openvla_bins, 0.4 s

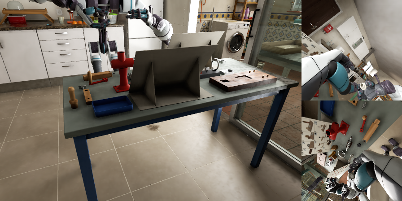R -260 -490 1094, 93 -21 30, 7 90 42, 21, tips 20 39 153, 34 79 155, 8 81 154. L -124 -517 1137, -93 17 -33, -36 -20 91, 46, tips 22 -25 153, 34 -90 155, 9 -91 154. Base. Camera 1230, 1 -88 -47

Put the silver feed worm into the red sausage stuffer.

125 129 127 125 128 127 12 128 128 128 128 128 128 128 128 128 129 132 127 134 130 119 97 128 128 128 128 128 128 128 128 128 128 128 128
